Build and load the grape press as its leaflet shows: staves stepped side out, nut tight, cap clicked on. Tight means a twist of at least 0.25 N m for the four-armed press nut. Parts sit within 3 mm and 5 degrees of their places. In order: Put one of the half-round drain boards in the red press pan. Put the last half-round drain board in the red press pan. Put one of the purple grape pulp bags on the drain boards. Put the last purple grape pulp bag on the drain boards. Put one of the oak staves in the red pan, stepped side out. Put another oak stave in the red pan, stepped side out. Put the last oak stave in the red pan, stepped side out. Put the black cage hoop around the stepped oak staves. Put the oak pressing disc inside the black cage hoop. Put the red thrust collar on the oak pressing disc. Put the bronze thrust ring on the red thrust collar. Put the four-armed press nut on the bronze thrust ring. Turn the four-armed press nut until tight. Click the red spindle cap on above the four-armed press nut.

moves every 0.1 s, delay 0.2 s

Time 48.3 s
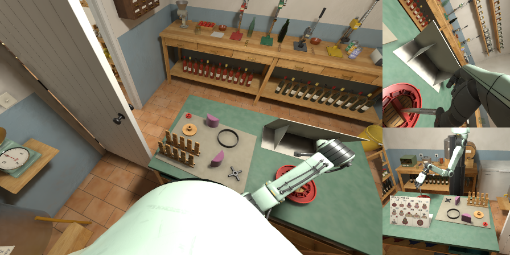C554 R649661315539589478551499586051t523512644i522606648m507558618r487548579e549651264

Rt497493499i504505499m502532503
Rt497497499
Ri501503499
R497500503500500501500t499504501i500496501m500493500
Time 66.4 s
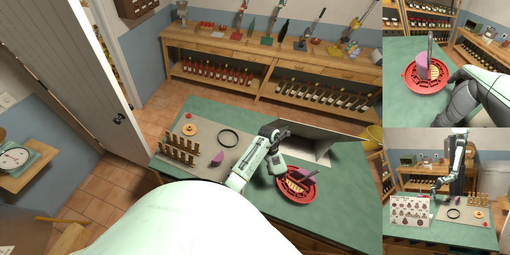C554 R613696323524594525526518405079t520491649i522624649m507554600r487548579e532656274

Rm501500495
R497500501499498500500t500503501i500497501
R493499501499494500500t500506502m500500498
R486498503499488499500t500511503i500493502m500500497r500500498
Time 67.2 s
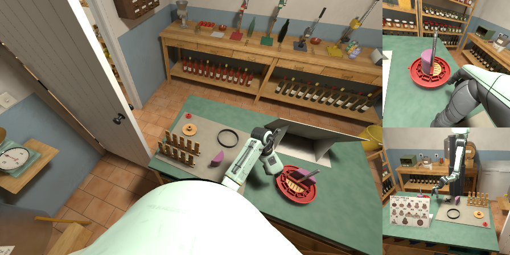C554 R606695325520594527547515413074t520494649i520620650m508553588r487548579e526659270

R468496508500473497500
R468496508500472497500
R467496507500472498500
R468497507501472498500
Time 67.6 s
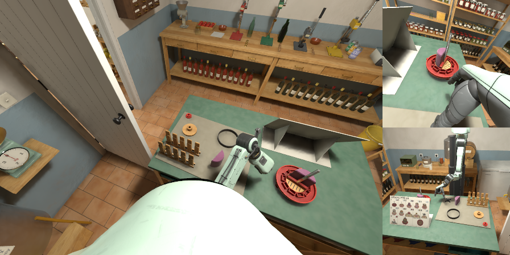C554 R591693328511594533579512439077t519491649i519621649m508553590r487548580e515664258

R468498508501472498500
R468498507501472498500
R468498508502472498500
R469498508502473498500
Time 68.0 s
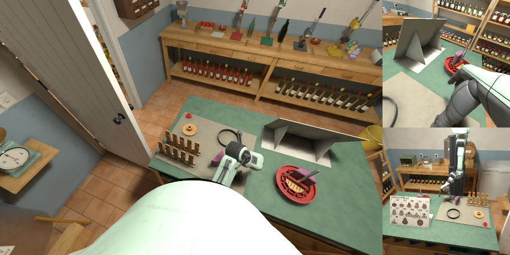C554 R576692332500594535597508478077t519491649i519621650m508553590r487548580e506667246

R469498507502473498500
R468498508503472499500
R469498508503472499500
R470497508503472499500
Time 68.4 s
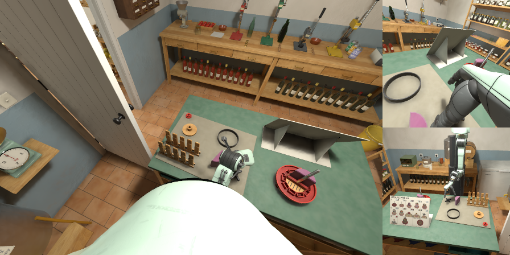C554 R562691335489593534598504521077t519491649i519621650m508553590r487548580e500667236

R469498508503473500500
R473499508503476500500
R478502506502481501500
R485506504501487501500
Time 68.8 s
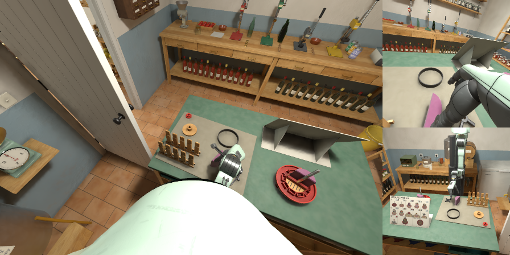C554 R547689338477593530581501559077t519491649i519621650m508553590r487548580e497667231

R493510503501493501500
R497510501501497501500
hold
R500501500
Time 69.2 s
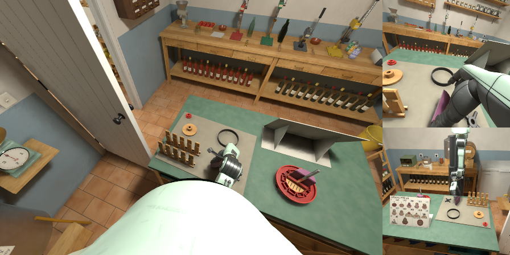C554 R542692340472592527570500572077t519491649i519621650m508553590r487548580e496667230

hold
hold
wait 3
R499505501
R499510501500499500500
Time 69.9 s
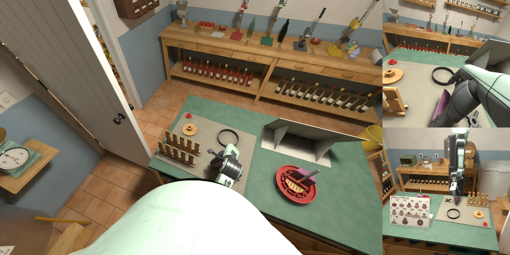C554 R542693340472592527570500572077t519491649i519621650m508553590r487548580e496667230

R500514501
R500515500
R500513500
R500510500
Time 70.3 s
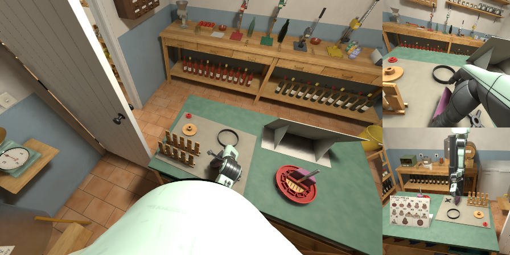C554 R541698340471592527569500572077t519491649i519621650m508553590r487548580e495667229

R500506500
hold
hold
hold
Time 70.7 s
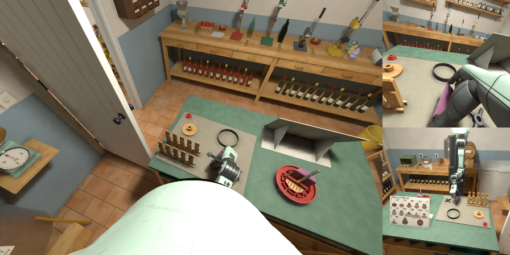C554 R541701340472592527569500572077t519491649i519621650m508553590r487548580e495666228

Rt500504500i500497500
Rt500505500i500495500
Rt500505500i500495500
Rt500504500i500495500
Rt500504500i500494500
Rt500504500i500495500
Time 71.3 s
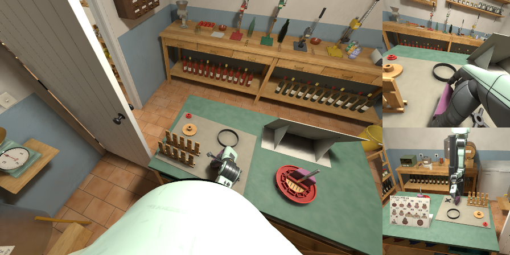C554 R541701340472592527569500572069t519496649i519616650m508553590r487548580e495666228

Rt500504500i500495500
Rt500502500
Rt500509501i501489501m500500497r500500498
Rt500517501i501482501m500499496r500500496
Rt501520501i502480501
Rt501521500i501479500m500500496r500500496
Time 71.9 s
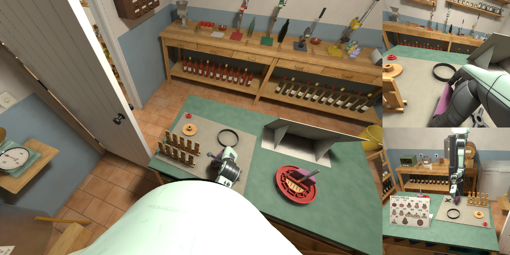C554 R541701340472592527569500572062t519501649i519609650m508553588r487548579e495666228

Rm500500496r500500497
Rm500500496r500500497
Rm500500496r500501497
R500495499
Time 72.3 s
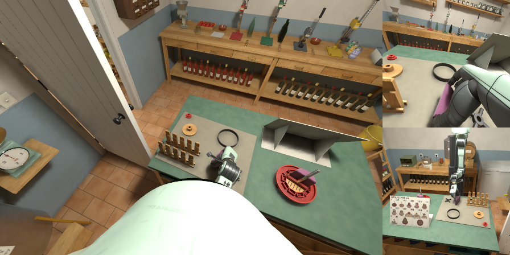C554 R541701340472592527569500572060t519501649i519608650m508552583r487548574e495666228

R500487499i502480500m500500496r500501497
R500481500
R500479501m500501497r500501497
R500484501
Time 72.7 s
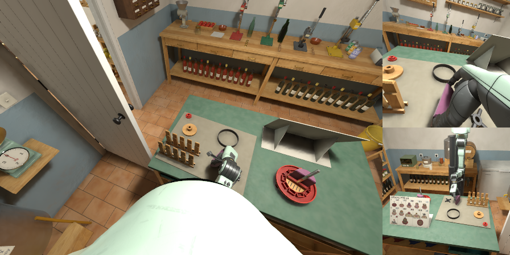C554 R541698340472592527569500572060t519501649i519608650m508552578r487550570e495666228

R500492500
Rm500501499r500501499
hold
hold
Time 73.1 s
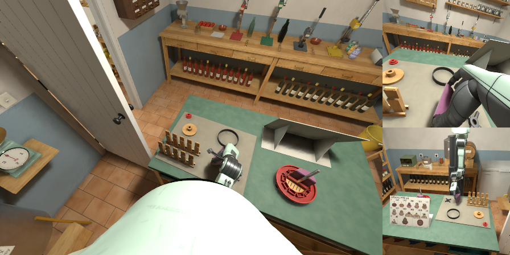C554 R541693340472592527569500572061t519501649i519608650m508554576r487551567e496667230

R509496497500504500500
R519492492500508500500
R531488487500513500500
R541485482499518500500
R550484478499522499500
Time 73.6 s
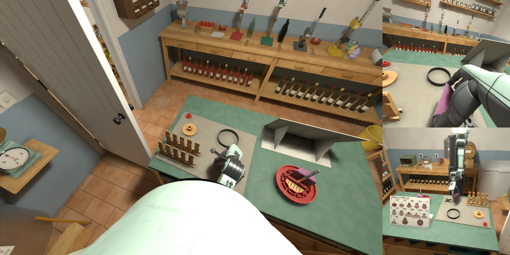C554 R547691338474592530575500566061t519501649i519608650m508554575r487551567e496667230

R555484477499525499500
R557487476499526499500
R558489476499526499500
R559492476499526499500
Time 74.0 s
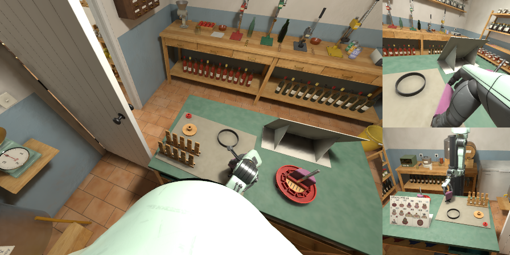C554 R570684329485592536593500537061t519501649i519608650m508554575r487551567e497667234

R559494476498527499500
R559494475498527499500
R558495475498527499500
R558496475498527499500
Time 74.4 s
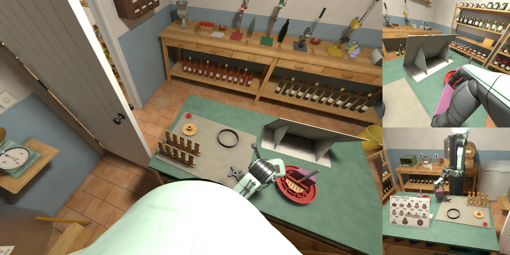C554 R596681318500592538600501498061t519501649i519608650m508554575r487551567e505667242

R557497475499527499500
R557499474499527499500
R554501475498526500500
R545505482498521500500
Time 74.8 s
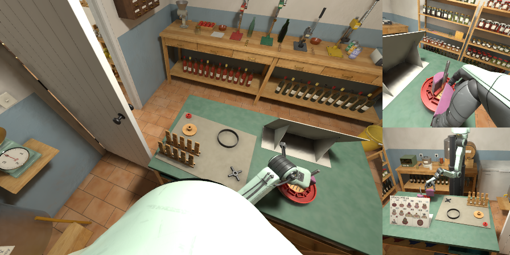C554 R622680307515593535591501459061t519501649i519608650m508554575r487551567e518665250

R535510490499515499500
R521513498499508499500
R510512503499503499500
R503507504
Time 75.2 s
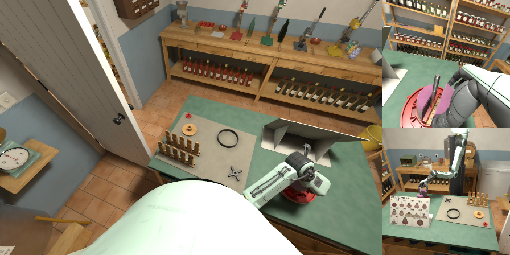C554 R641684300523593528577501436061t519502649i519608650m508554575r487551567e531661257

hold
R500499500
hold
hold
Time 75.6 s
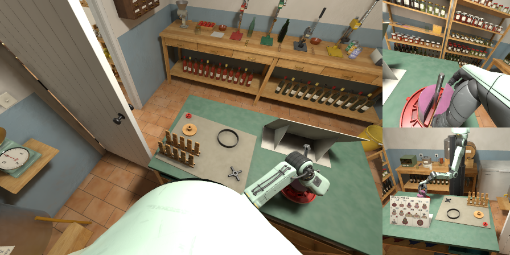C554 R642687301524593527576500435061t519501649i519608650m508554575r487551567e533660258

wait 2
Rt502521501
R501499501
R502500502
R502501502
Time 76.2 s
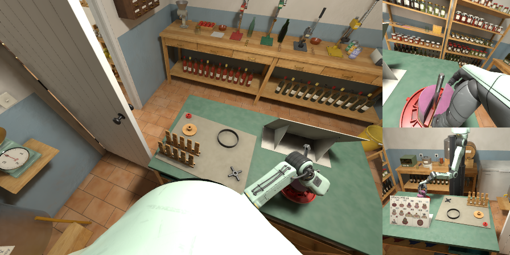C554 R643687301524593527576500435061t519501649i519608650m508554575r487551567e533660258

R501503501
R500503501
R500504500
R500504499
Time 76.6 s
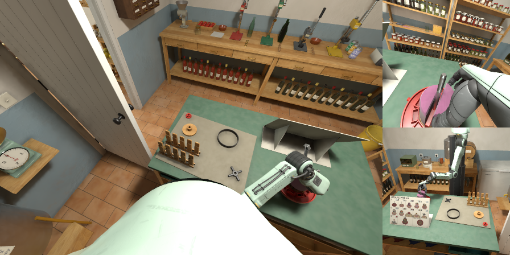C554 R643688302524593527576500435061t520501649i519608650m508554575r487551567e534660259

R499504499
R499504500
R500505500
R500505500
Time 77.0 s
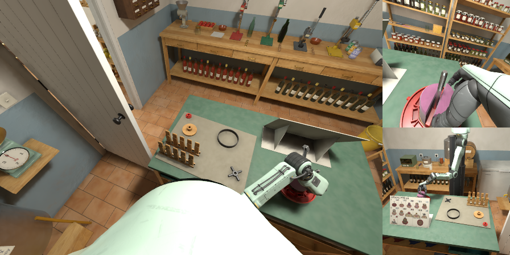C554 R644690302524593527576500435061t520501649i519608650m508554575r487551567e533660259

R499504500
R499504500
R500503500
R500501500
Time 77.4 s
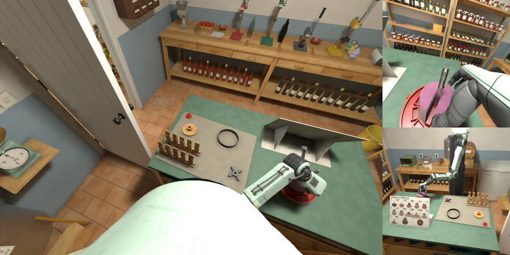C554 R643692302524593527576500435061t520501649i519608650m508554575r487551567e533660258

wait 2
Rt501510501i501490501
Rt500499500i500499500
Ri500501500
hold
Rt500500501i500501500
Rt500499500i500501500
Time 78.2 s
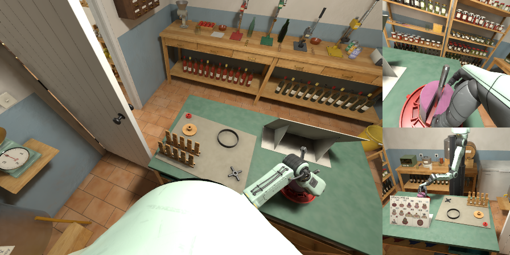C554 R644693302524593527576500435065t520499649i519611650m508554575r487551567e533660258

Rt500495500i500505500m500500501r500500501
Rt500492499i500510500m500499506r500498506
R500501500m500499507
Rt500497500m500500507r500499506
R500495500m500500507r500499506
R499486499m500500506r500499506
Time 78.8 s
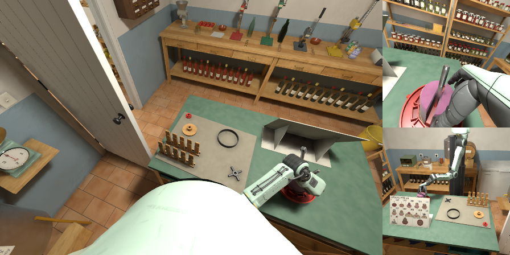C554 R644693302524593527576500435077t519491649i519620650m508553582r487549573e533660258

R497481500500499500500m500499505
R492479501499497500500
R481481504499491501500
R466485506498483502500
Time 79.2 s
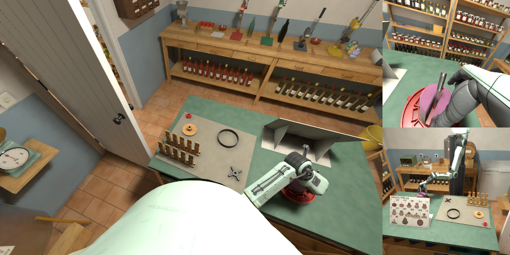C554 R643687302524593527577499436076t519491649i519619650m508552589r487548579e533660259

R455489508498477501500
R448492510498474501500
R444494511497472502500
R444496512497471502500
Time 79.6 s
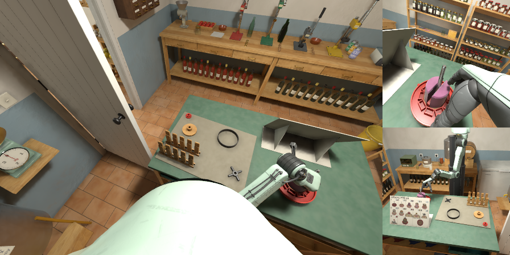C554 R626681305514594530591499459076t519491649i519619650m508552589r487548579e525663254

R445498514497471501500
R446498515498471501500
R446498516498471501500
R446498516497471500500
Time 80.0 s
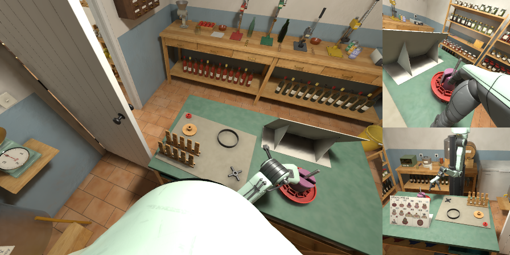C554 R601679310501596528600498501076t519491649i519619650m508552589r487548579e511666246

R447498517497471500500
R448498519498471501500
R449498520498471500500
R449498520498471500500
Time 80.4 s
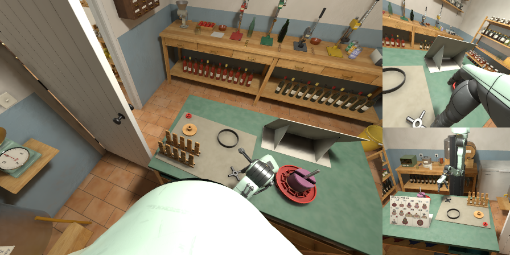C554 R578678317492597521590499543076t519491649i519619650m508552589r487548579e502667239

R448498520498471500500
R448498520498471499500
R448498520499471499500
R447498520499471499500
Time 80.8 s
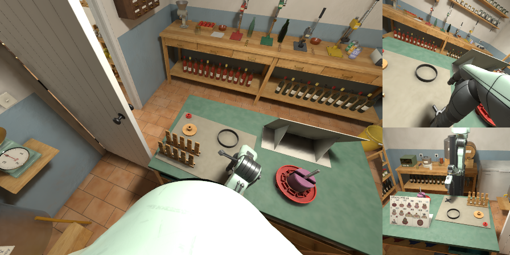C554 R555677325486598512563499577076t519491649i519619650m508552589r487548579e500667237

R447499519499471499500
R446499518500471499500
R446498518500471499500
R446498518500472499500
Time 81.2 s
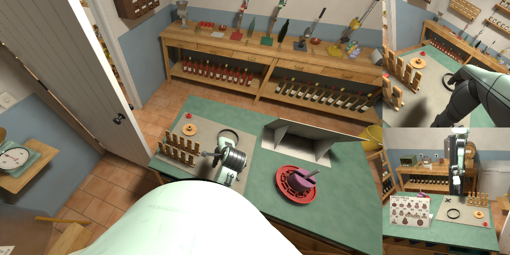C554 R531677333487599503525500597076t519491649i519619650m508552589r487548579e501667237

R446499518500472498500
R445499518501471498500
R445499518501471499500
R445499517501471499500
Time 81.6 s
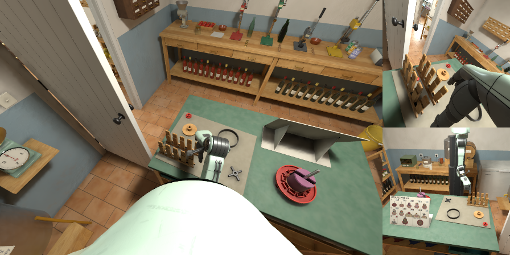C554 R508676341492600498482500598076t519491649i519619650m508552589r487548579e503667243

R445498517501472499500
R445499518502472499500
R445500518502471499500
R446500517502472500500
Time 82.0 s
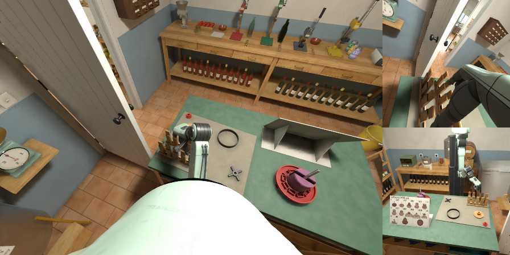C554 R484675348497600497442501581076t519491649i519619650m508552589r487548579e503666255

R451501515502475500500
R459503513502478500500
R470506509502484501500
R484510505501492501500
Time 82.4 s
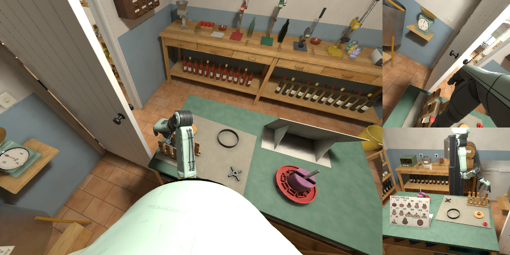C554 R462676355500600498414501552076t519491649i519619650m508552589r487548579e499662269

R494510502
R499505501
hold
hold
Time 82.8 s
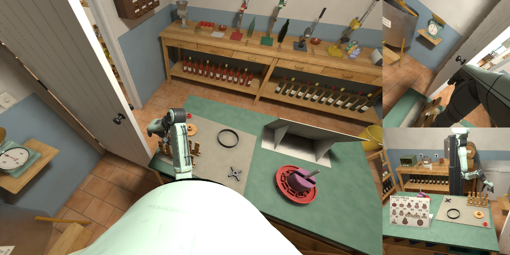C554 R456680357500600499409500542076t519491649i519619650m508552589r487548579e496661273

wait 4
Rt500503500i500499500
Rt500507500i500495500
Rt500509500i500493500
Rt500510500i500495499
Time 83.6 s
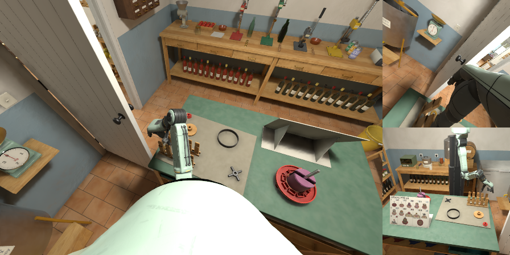C554 R456680357500600500409500542074t520492649i519618650m508552589r487548579e496661273

Rt500510500
Rt500511500i500496499
Rt500510499i500494499
Rt500510500i500491500
